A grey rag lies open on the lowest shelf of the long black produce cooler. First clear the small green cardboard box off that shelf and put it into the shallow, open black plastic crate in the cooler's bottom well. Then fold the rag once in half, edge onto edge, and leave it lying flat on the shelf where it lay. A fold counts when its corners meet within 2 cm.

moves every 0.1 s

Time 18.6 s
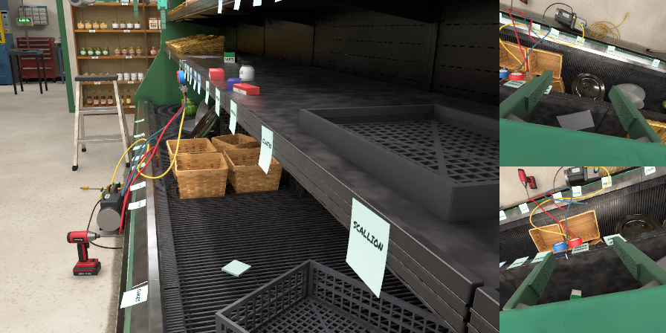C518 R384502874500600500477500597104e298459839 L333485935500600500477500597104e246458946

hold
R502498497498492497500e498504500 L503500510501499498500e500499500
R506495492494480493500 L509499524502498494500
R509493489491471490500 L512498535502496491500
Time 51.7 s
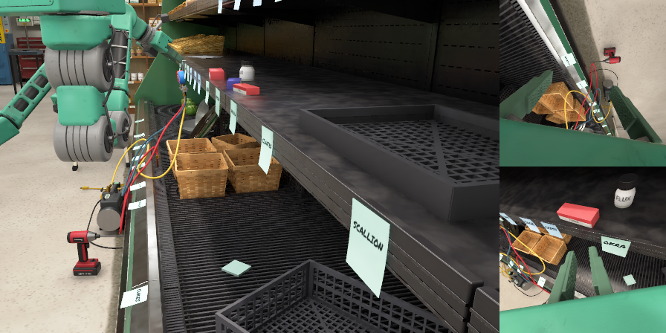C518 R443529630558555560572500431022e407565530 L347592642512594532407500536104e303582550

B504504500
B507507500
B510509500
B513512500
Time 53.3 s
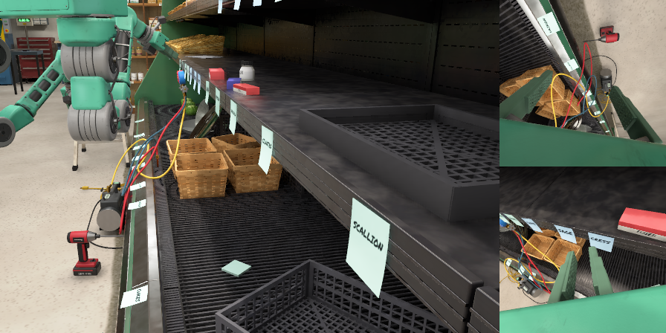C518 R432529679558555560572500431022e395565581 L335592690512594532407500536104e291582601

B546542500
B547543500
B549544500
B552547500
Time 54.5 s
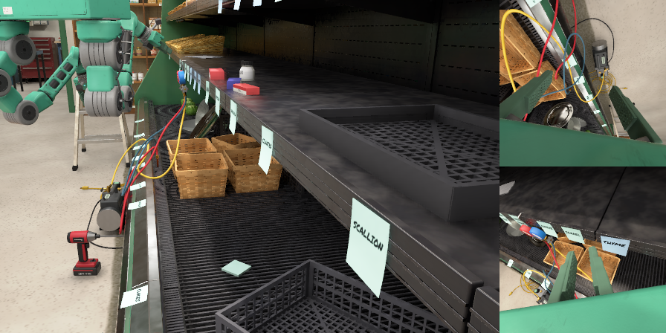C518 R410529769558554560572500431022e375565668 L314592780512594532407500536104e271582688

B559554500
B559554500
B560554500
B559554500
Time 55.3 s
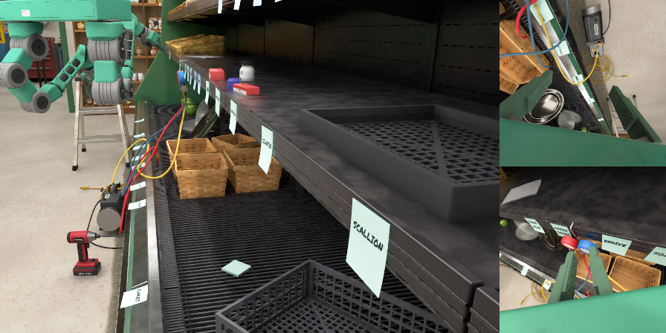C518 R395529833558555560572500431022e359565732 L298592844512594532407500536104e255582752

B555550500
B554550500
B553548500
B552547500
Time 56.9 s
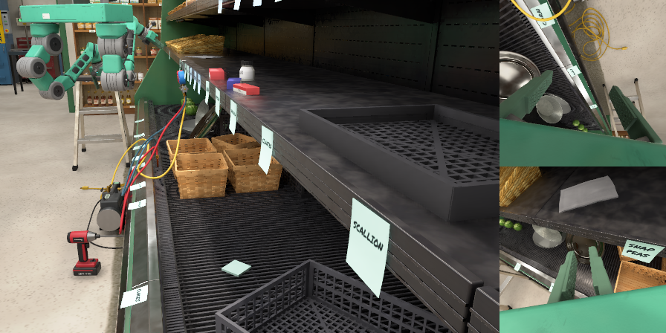C518 R372529929558554560572500431022e336565829 L275592941512594532407500536104e232582848

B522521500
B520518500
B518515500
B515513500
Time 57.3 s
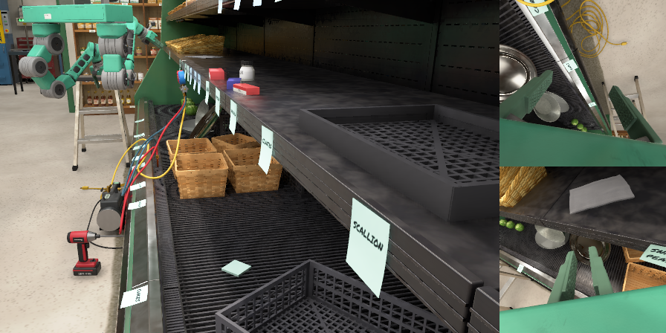C518 R369529941558555560572500431022e334565840 L273592952512594532407500536104e230582859

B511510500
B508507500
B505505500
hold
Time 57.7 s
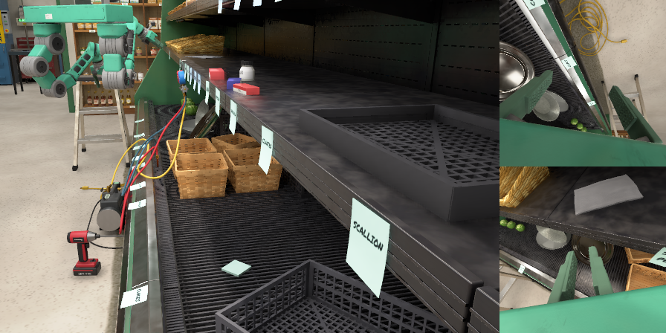C518 R368529945558555560572500431022e332565845 L272592957512594532407500536104e229582864

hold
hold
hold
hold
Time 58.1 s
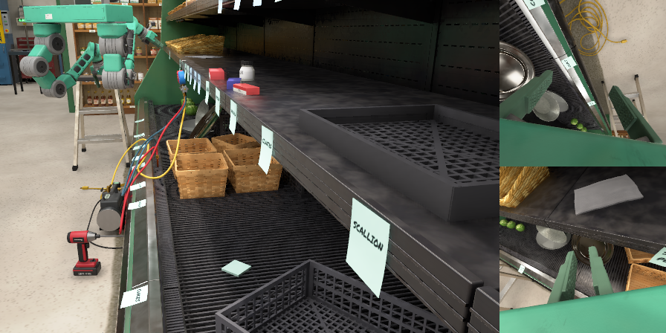C518 R368529945558555560572500431022e332565845 L272592957512594532407500536104e228582864

hold
R526501503500502500500
R552502505501503499500
R567502506501504499500
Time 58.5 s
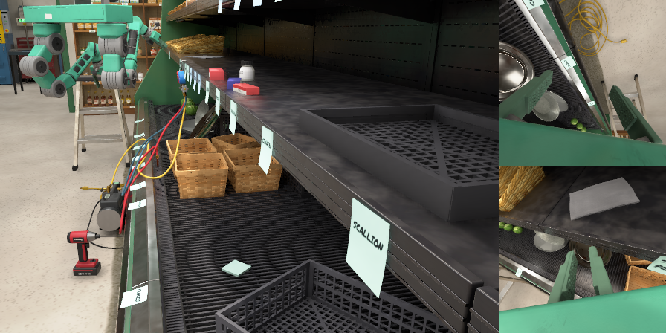C518 R378529946560554559570500429022e336565846 L271592957512594532407500536104e228582864

R567501506501504499500
R567501506501505499500
R565502507501505499500
R565502507501504499500
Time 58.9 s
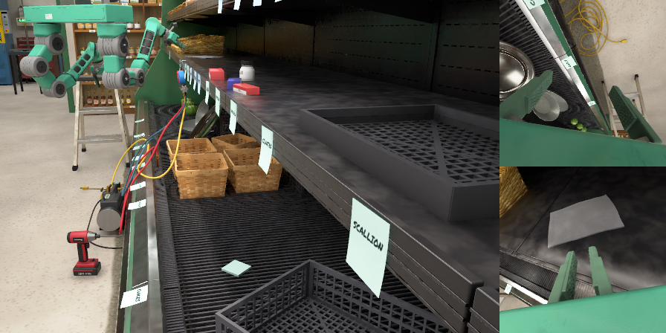C518 R402530949563553556566500425022e345564850 L271592957512594532407500536104e228582864

R562502506501504498500
R541501503
R516500501501501499500
hold
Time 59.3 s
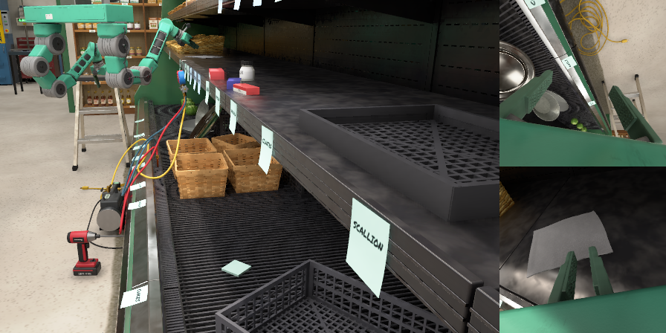C518 R422530950567552554563500422022e352562853 L272592957512594532407500536104e228582864

hold
hold
hold
hold
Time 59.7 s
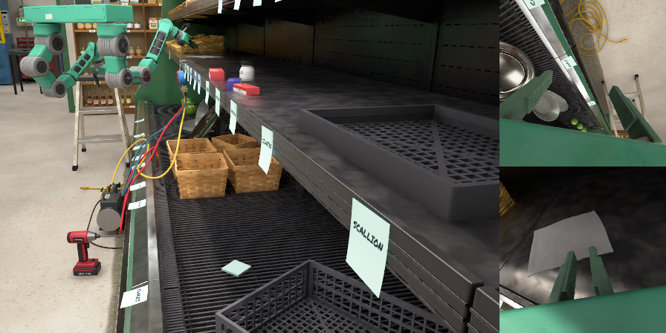C518 R422531950567551554563500422022e352562853 L272592957512594532407500536104e228582864

R500500500
hold
hold
R516505505500499500500
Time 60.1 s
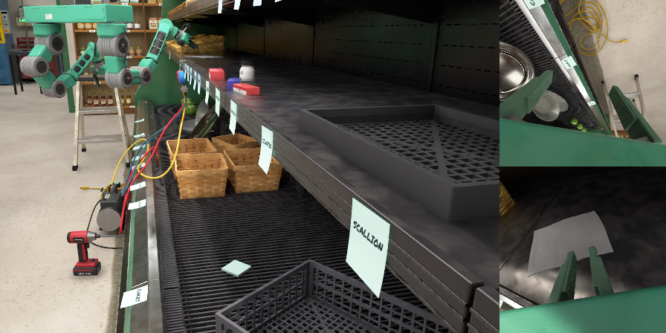C518 R422531950567551554563500422022e352562853 L271592957512594532407500536104e228582864

R530510510501497499500
R539512513501497499500
R538511512501497499500
R535512512501497499500
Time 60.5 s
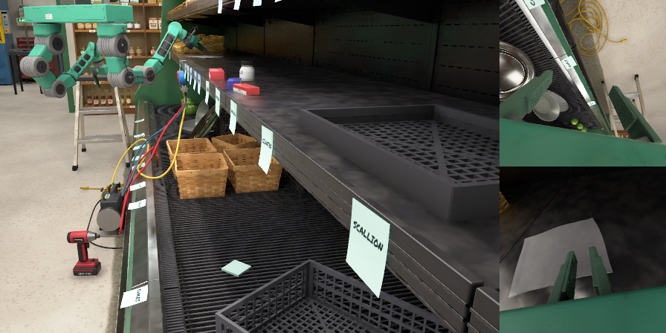C518 R436535955565550557566500425022e358562854 L272592957512594532407500536104e228582864

R530514511501497500500
R525513509500498500500
R520513507499498501500
R513514506498499502500
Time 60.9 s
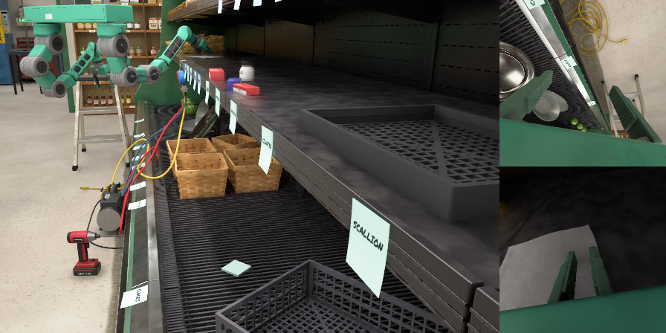C518 R446540959563551559568500427022e363560856 L272592957512594532407500536104e228582864

R508514504497500503492
R503509503
R501504502499500501490
R501504501
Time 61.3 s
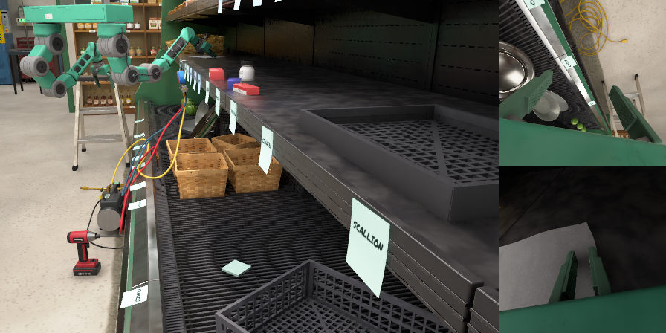C518 R449544960562554557568500427018e365559857 L272592957512594532407500536104e228582864

R501503501500500501491
R501503501500500500494
hold
hold
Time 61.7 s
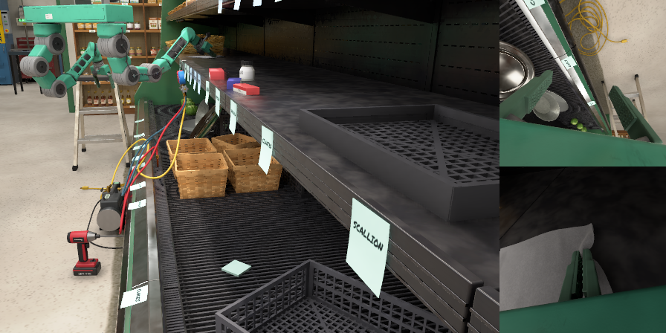C518 R449544961562554557568500427004e365559857 L272592957512594532407500536104e228582864

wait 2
R495490505503500497500
R490477510505500494500
R486469514506499492500
R485471516504499491500
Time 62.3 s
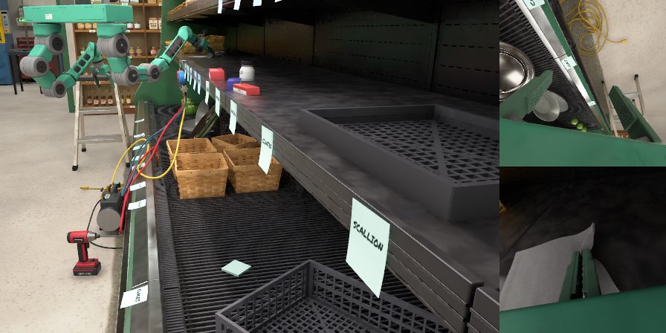C518 R446537964565546560569499427004e363559858 L271592957512594532407500536104e228582864

R483477518502500491500
R480480520499500491500
R479486522497500492500
R479491522495500493500
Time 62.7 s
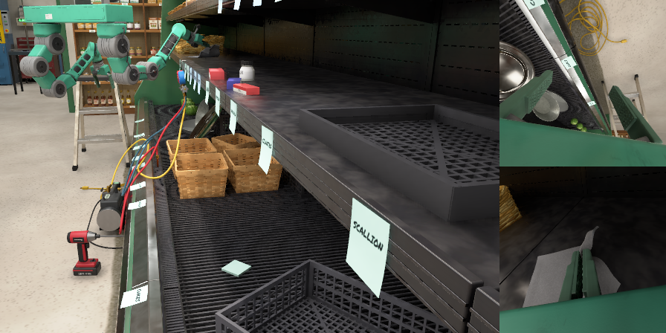C518 R438528972570538560568490428004e359556863 L271592957512594532407500536104e228582864

R479500522492500494500
R479506521490501496500
R480514521490501499500
R481518520491502501500
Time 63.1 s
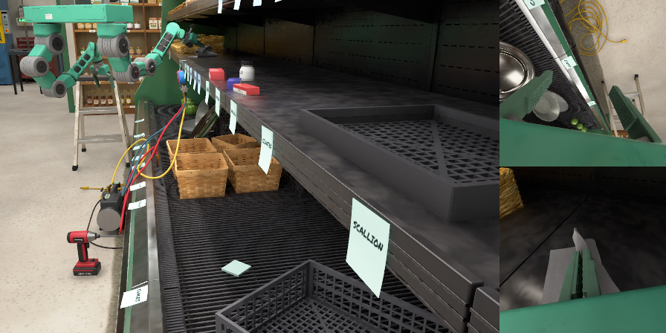C518 R430530981572542555567478429004e355551869 L271592957512594532407500536104e228582864

R483524519491502504500
R483524517492502505500
R490515510496501504500
R496507503
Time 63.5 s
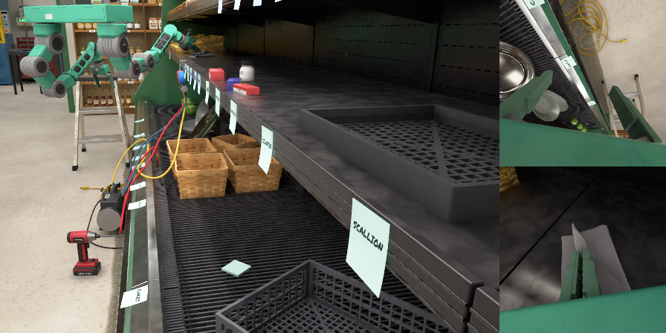C518 R424539988571551548566474430004e353546875 L271592957512594532407500536104e228582864

R500501499
hold
hold
hold
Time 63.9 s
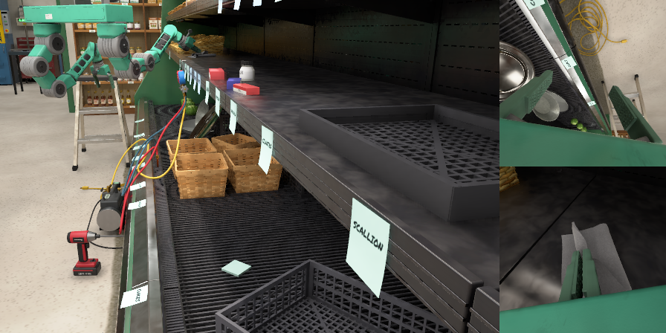C518 R424539988571551548566474430004e353546875 L272592957512594532407500536104e228582864

hold
hold
R500500500500500500518
hold
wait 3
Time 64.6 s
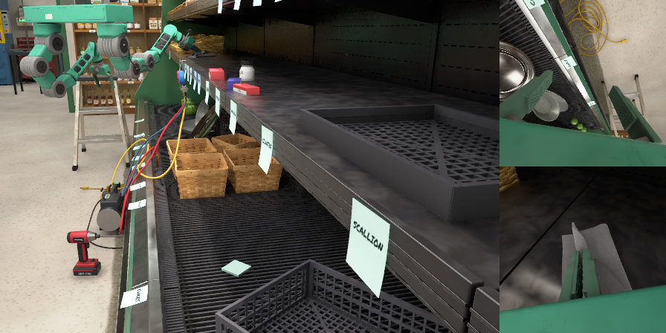C518 R424539988571551549566475430004e353546875 L272592957512594532407500536104e228582864

hold
hold
hold
R498496501501500500500
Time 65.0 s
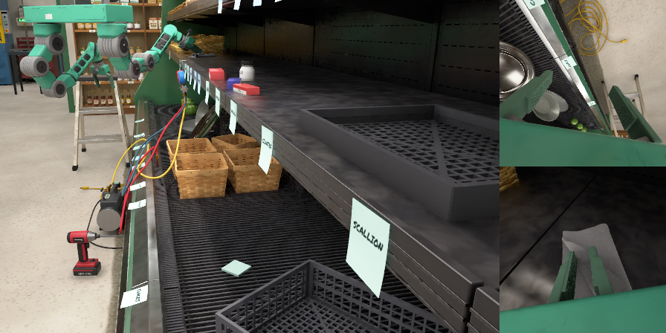C518 R424539988571551549566474430022e353546875 L272592957512594532407500536104e228582864

R491483503507499500500
R483473502512499501509
R475475496511499503500
R469484488507499504523
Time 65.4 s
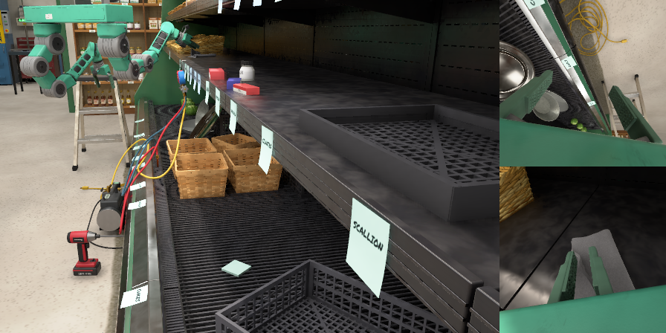C518 R417531988570546555567484428022e351548873 L272592957512594532407500536104e228582864

R467489483505500504500e487510488
R465492480503500505536e486509487
R464494478502500506500e486508488
R463497476500500506540e486509488
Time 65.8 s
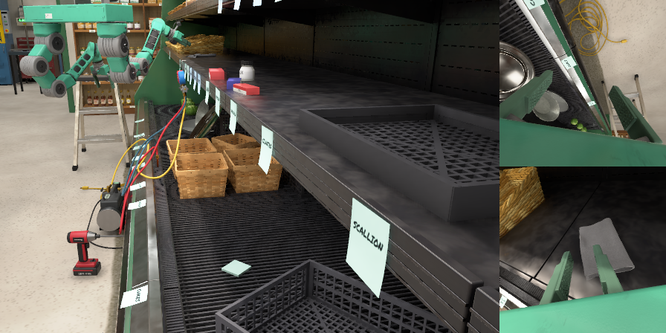C518 R403527980566547558569493428040e345552868 L271592957512594532407500536104e228581864

R463498475499501506500e486508488
R462497474499501506536e485506488
R462498474499501506500e486506488
R465498477500500505500e487504489
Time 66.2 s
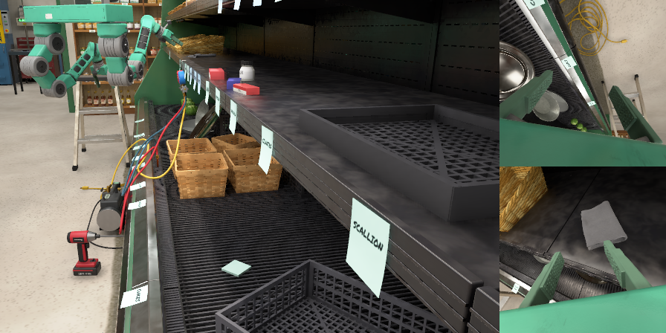C518 R387526969563552558569498427076e339556863 L272592957512594532407500536104e228581864

R480500487499500503500e493502494
Re498499499
hold
hold
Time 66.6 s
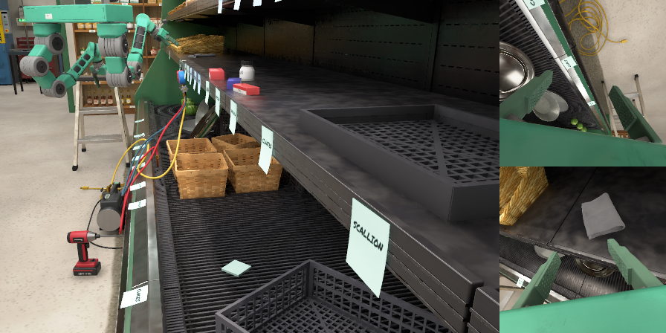C518 R382525966561554558569500427085e337556861 L271592957512594532407500536104e228581864

hold
hold
R499501499
hold
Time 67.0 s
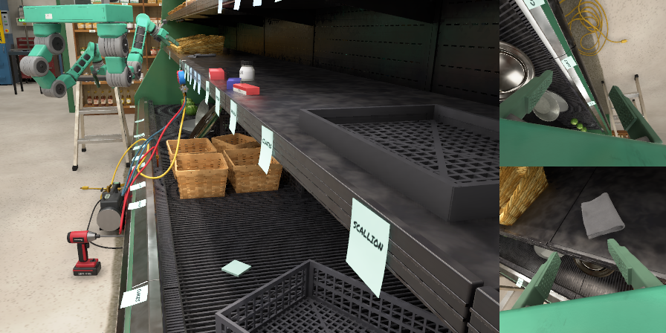C518 R382526966561555557569500427085e337556861 L272592957512594532407500536104e228581864

hold
hold
hold
hold
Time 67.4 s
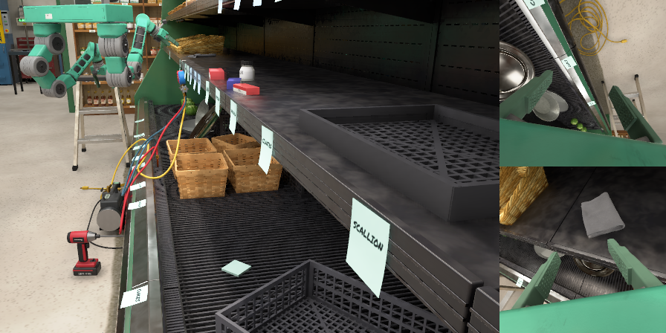C518 R382526966561555557569500427085e337556861 L272592957512594532407500536104e228581864

hold
hold
hold
hold
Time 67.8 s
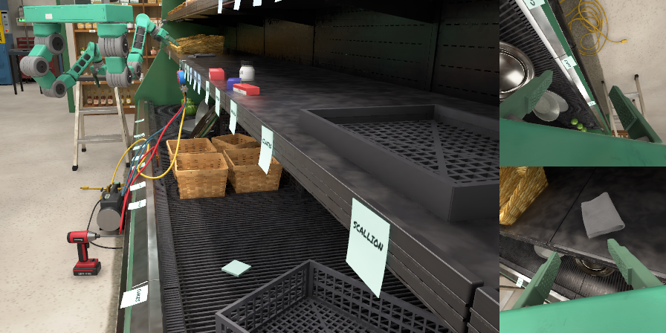C518 R382526966561555557569500427085e337556861 L272592957512594532407500536104e228581864

done
